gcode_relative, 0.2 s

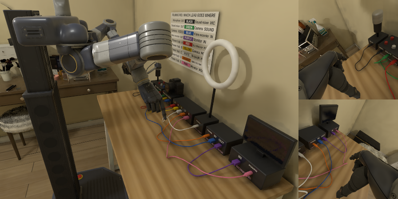R 378 -226 171, 20 4 -98, 20 -98 0, 72, tips 15 -12 123, 15 106 124, 6 44 74, -10 40 66, -21 39 60. L 377 281 171, 21 -1 -98, -8 -100 0, 72, tips 15 12 123, 16 -105 124, 6 -43 74, -10 -40 66, -22 -40 59. Base. Camera 131 -900 567, 27 87 -43, 96 -29 0

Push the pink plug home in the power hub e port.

M2
